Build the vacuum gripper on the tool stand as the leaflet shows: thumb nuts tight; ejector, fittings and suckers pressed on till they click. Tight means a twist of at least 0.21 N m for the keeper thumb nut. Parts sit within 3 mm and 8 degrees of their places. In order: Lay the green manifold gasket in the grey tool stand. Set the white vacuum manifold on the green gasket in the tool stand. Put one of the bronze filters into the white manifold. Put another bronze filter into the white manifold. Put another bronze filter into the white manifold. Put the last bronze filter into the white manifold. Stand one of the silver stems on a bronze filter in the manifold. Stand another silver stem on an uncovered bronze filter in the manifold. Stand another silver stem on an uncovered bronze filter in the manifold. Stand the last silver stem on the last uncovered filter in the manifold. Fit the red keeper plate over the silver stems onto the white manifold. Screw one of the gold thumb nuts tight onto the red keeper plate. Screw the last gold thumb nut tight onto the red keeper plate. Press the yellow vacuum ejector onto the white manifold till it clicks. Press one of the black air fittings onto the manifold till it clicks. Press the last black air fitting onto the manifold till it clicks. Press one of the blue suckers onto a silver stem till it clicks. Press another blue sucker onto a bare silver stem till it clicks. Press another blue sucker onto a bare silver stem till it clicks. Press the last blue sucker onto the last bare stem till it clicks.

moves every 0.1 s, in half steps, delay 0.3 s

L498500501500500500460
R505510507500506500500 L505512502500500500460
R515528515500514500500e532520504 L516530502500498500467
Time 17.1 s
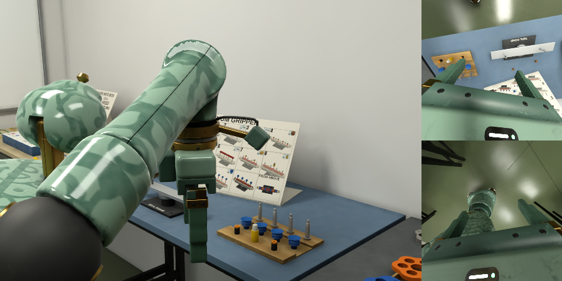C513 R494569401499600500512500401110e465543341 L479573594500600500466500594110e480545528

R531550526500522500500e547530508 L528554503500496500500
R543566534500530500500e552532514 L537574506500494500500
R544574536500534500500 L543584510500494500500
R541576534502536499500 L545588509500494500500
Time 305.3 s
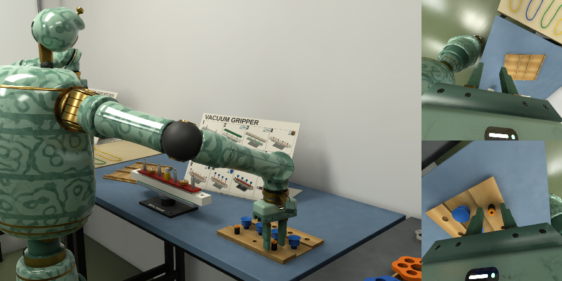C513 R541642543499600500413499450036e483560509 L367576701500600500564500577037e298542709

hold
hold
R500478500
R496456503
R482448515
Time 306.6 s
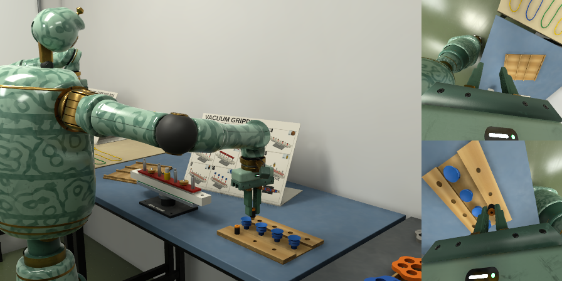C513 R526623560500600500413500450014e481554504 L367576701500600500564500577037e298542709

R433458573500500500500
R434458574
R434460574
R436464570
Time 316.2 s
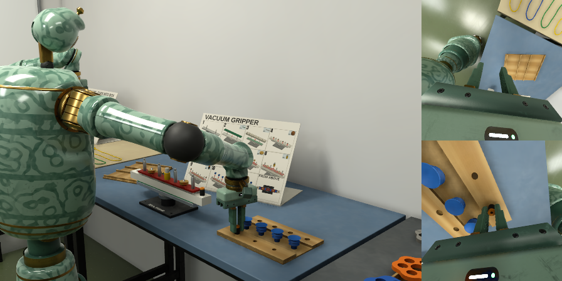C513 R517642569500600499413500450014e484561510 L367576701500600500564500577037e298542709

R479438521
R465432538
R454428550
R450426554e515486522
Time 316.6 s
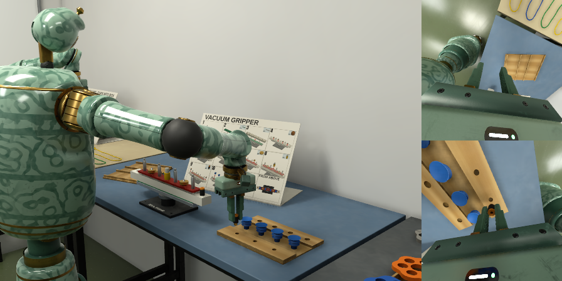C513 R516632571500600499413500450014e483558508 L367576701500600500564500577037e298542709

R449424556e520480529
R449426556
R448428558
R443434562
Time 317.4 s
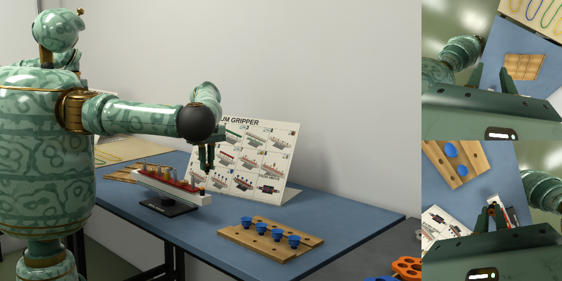C513 R496602593501600499413500450014e491552521 L367576701500600500564500577037e298543710

R430494578
R430498578
R430500578
R430500578
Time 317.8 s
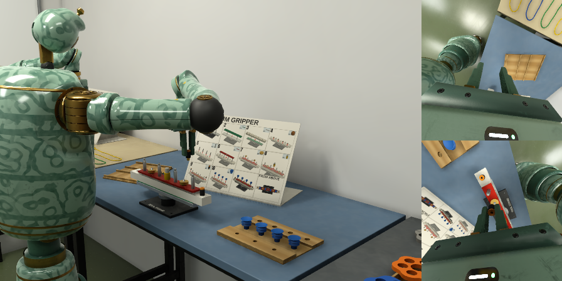C513 R479595611500600499413500451014e496550539 L367576701500600500564500577037e298543710

R429500580
R429500580e477510604
R429500580e469512602
R432500579e462506598
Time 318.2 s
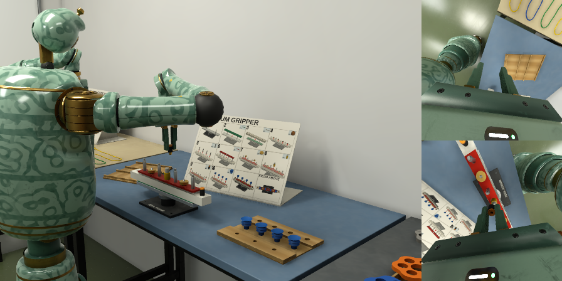C513 R463595628500600499413500451014e497550562 L367576701500600500564500577037e298543710

R432502579e455502594
R429502580503500499500e449502588
R433508577e447506580
R448536561
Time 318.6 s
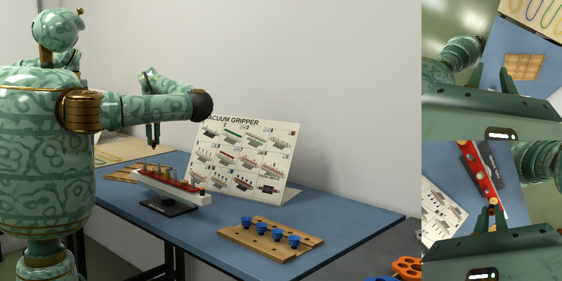C513 R449595644500600499413499451014e490552585 L367576701500600500564500577037e298542710

R466564541
R485574519
R497572505
R500560500
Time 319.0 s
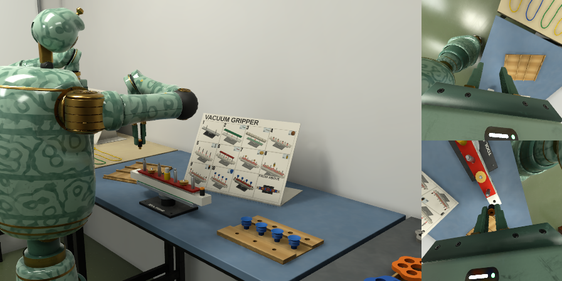C513 R434600660501600499413500451014e479553603 L367577701500600500564500577037e298543710

R502544501
R502526501
R501512498
hold
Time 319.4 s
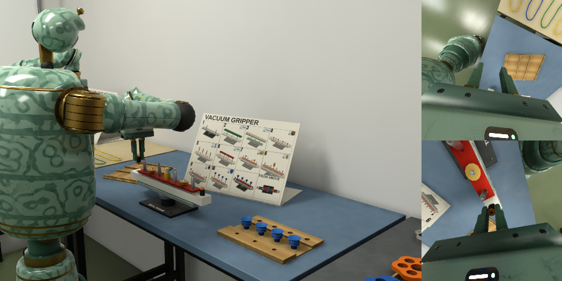C513 R432614662500600500413500450014e476563604 L367576701500600500564500577037e298543710

hold
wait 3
R493504508
R489510517
R490514515
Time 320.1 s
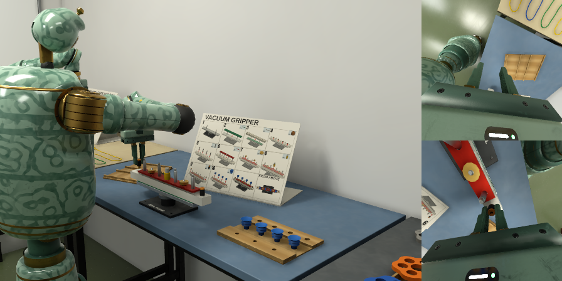C513 R433617662500600500413500451014e476565604 L367576701500600500564500577037e298543709

R494514506502500501500
R497512501e496516498
R500508500e496514498
R500506500
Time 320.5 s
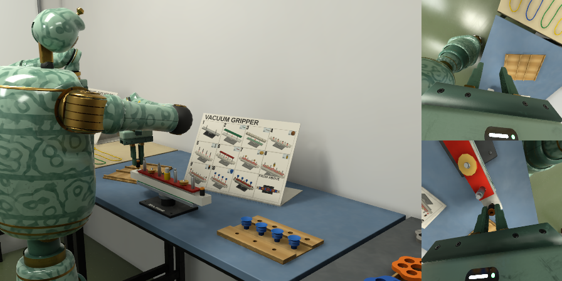C513 R431619665500600499413500451014e474566606 L367576701500600500564500577037e298543710

hold
hold
hold
hold
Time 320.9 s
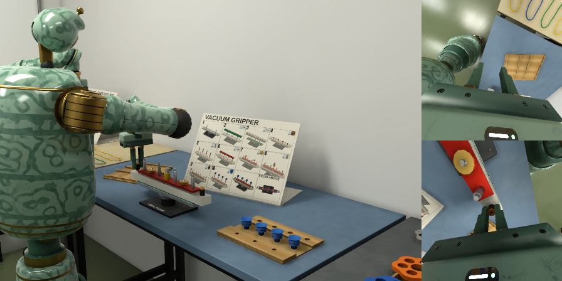C513 R431621665500600500413500451014e473568605 L367576701500600500564500577037e298542709

R500504500
R500510500
R498514499
R498518499
R498522499
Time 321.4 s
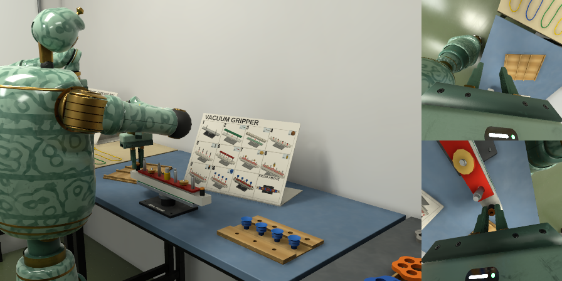C513 R431622665500600500413500451014e473569605 L367576701500600500564500577037e298542709

R501526498
R500526500
hold
hold
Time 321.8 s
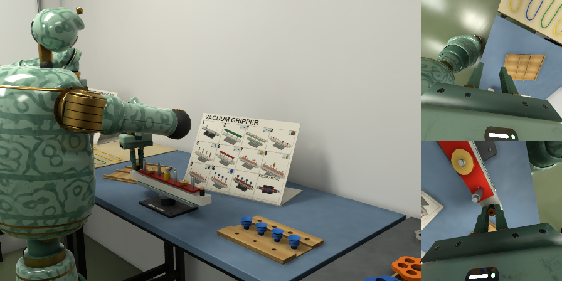C513 R431623665500600501413500451015e473569605 L367576700500600500564500577037e298542709

hold
R501514498
R501506498
R501500498
R500494500
hold
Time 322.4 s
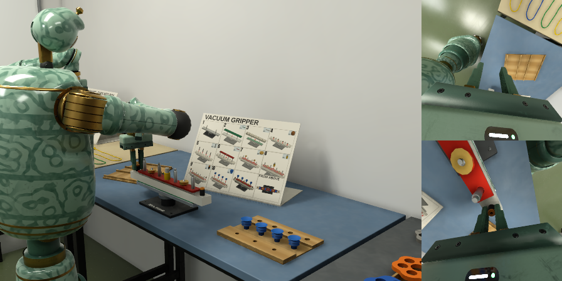C513 R431623665500600501413500451014e473569605 L367576700500600500564500577037e298542709

R500492500
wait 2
R500496500
R501498498500500500514
R501500498
hold
R498500499
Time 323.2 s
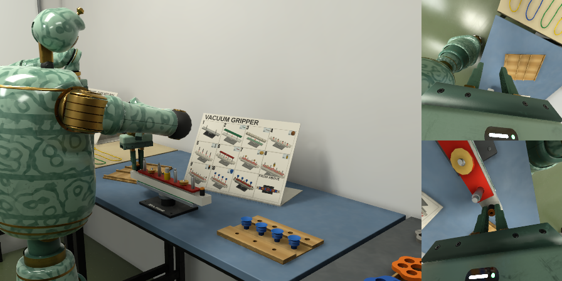C513 R431623665500600500413500451014e473569605 L367576701500600500564500577037e298542709

R498500499
hold
hold
R499478497
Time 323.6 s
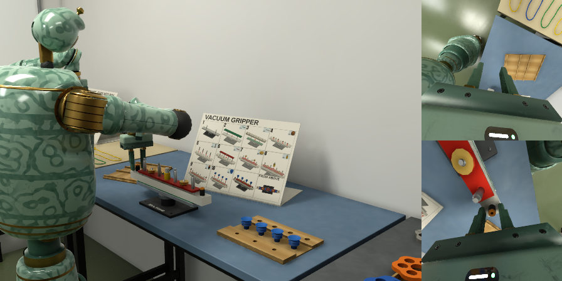C513 R431623665500600500413500451028e473569605 L367576701500600500564500577037e298542709

R498454499
R500442500
R503440495498500499522
R520444481
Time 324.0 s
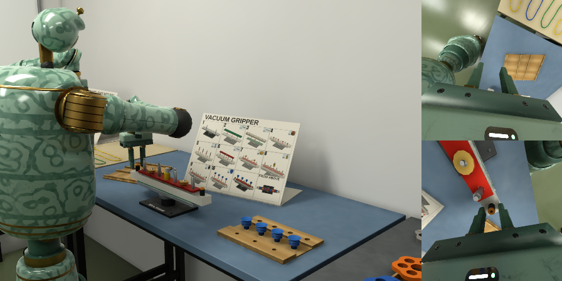C513 R431620665500600500413500451028e474568605 L367576701500600500564500577037e298542709

R536452463500502500500e535478465
R556464444e547488444
R569472433499504502500
R575474430499506502500
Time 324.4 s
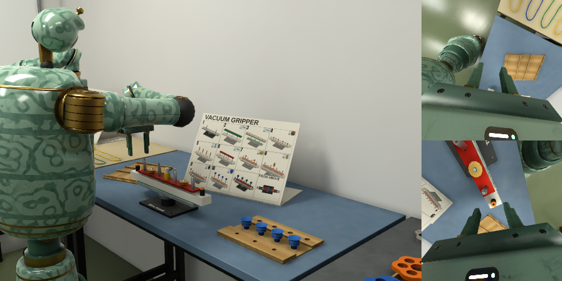C513 R434607662500600500413500451050e476559605 L367576701500600500564500577037e298542709

R576476428498504499500
R575480425498504499500
R575482425498506499500
R577488426e527494405
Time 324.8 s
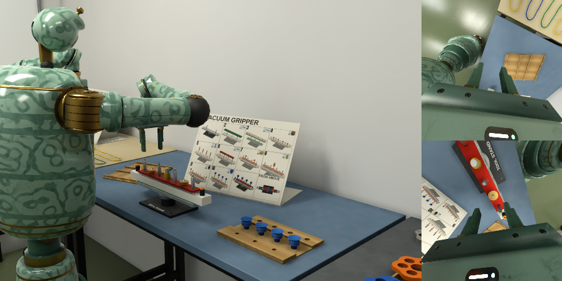C513 R449601648499600501411500454050e487556589 L367576701500600500564500577037e298542709

R577496426498504499500
R577504426497506501500
R578508424
R575510425500504500500
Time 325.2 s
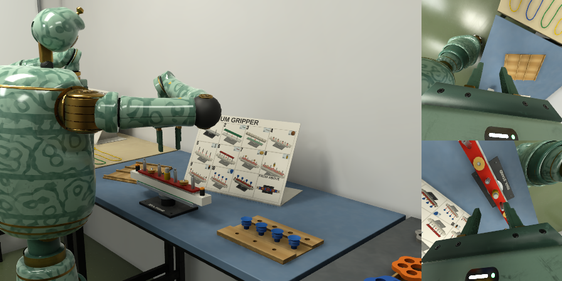C513 R466598632500600501410500456050e495553568 L367576701500600500564500577037e298542709

R575510425500506500500
R577510426498506499500
R576510428498504499500
R576510428498504499500
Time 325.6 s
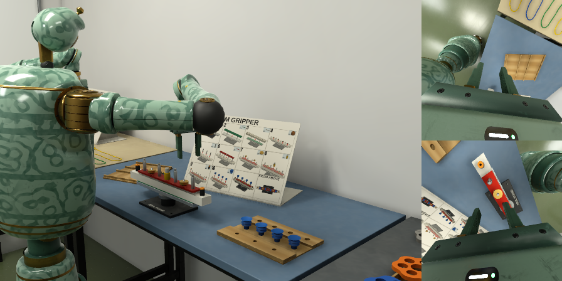C513 R483599616499600501408500460050e497553546 L367576701500600500564500577037e298542709

R574510427498504499500
R576508428501504498500
R576510428501506498500
R574512427498506499500
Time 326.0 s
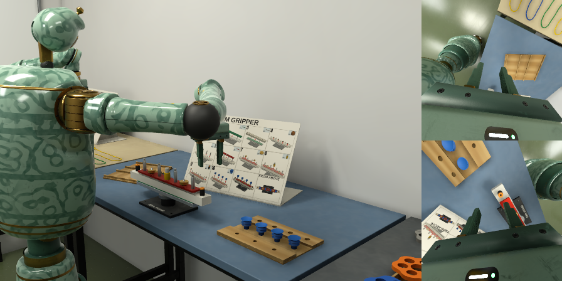C513 R500602599499600500407499463050e494552529 L367576701500600500564500577037e298542709

R576516428498504499500
R576520428498504499500
R574526429498504499500
R572532432501506498500
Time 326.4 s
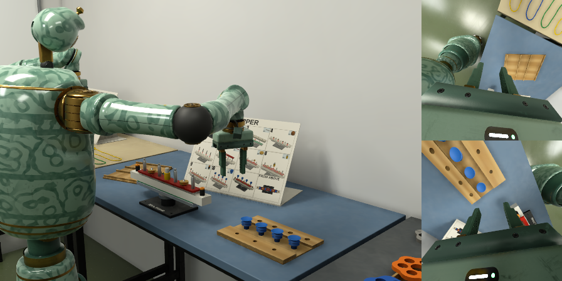C513 R517604583500600500406500466050e489551517 L367576701500600500564500577037e298542709

R572536432501506498500
R571538434
R572542435499504497500
R571544437499506497500
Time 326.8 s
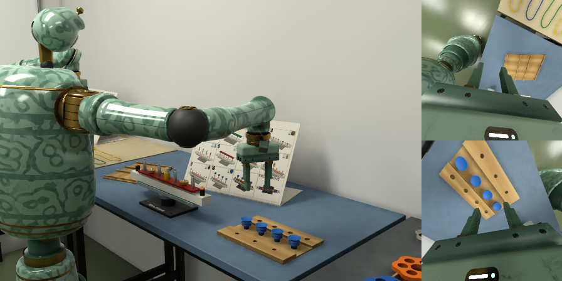C513 R534611568499600500405500470050e486552512 L367576701500600500564500577037e298542709

R569544437
R552550451498504499500
R536556467
R519552486
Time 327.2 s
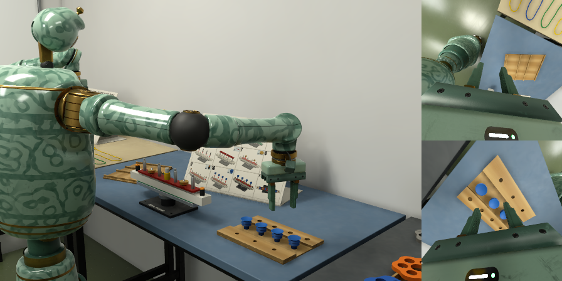C513 R550620553500600500404500473050e487555515 L367576701500600500564500577037e298542709

R505542498
R501526503
R501510503501500498500
hold
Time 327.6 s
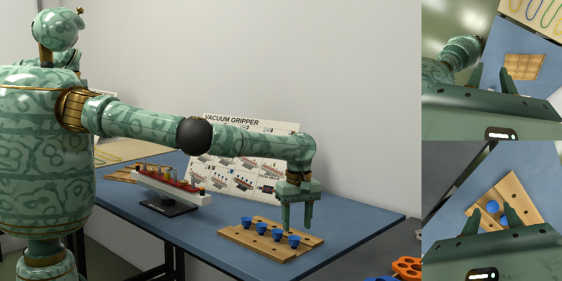C513 R556632546499600500403499475050e490560521 L367576701500600500564500577037e298542709

hold
hold
hold
R498500499
hold
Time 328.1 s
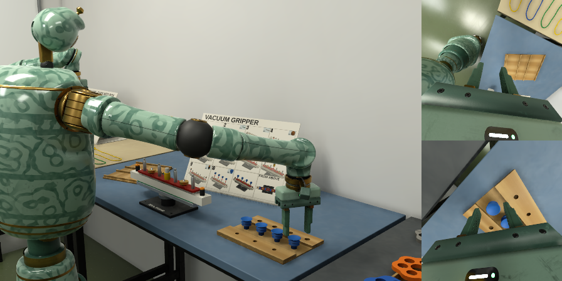C513 R556634547500600500403500474050e490561522 L367576701500600500564500577037e298542709

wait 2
R498510508
R494520515499500502500
R493528512
R496530507
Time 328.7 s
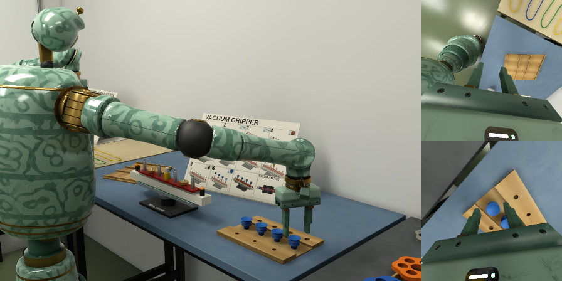C513 R556635547500600500403500475050e490561522 L367576701500600500564500577037e298542709

R498528504
R499522502
R500512500
R500506500
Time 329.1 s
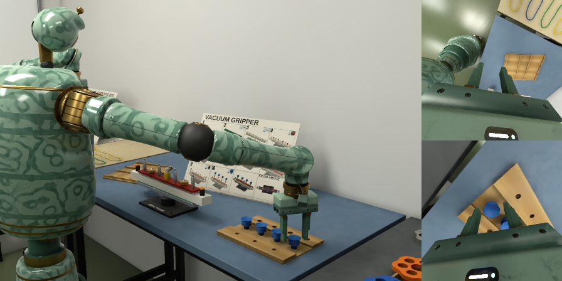C513 R555641549499600500403499475050e491564524 L367576701500600500564500577037e298542709

hold
hold
R498498499500500500460
R498498499500500500460
